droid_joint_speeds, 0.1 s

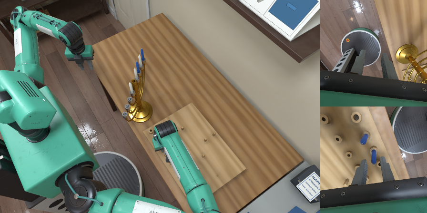R joints 101 53 -108 132 -91 79 6, 423 -208 106, 0 0 -100, -95 32 0, 28. L joints 107 72 -76 141 117 -104 130, 326 289 282, 0 0 -100, 83 -56 0, 34. Torso joints 626. Base. Camera 226 -487 1146, 26 40 -88, 81 -58 -3

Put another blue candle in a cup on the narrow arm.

[0.02, -0.03, -0.20, -0.01, -0.12, -0.15, 0.03, 0.75, 0.02, 0.00, 0.01, -0.01, 0.03, -0.01, 0.00, 0.69, -0.009, 0.000, 0.000, 0.00]
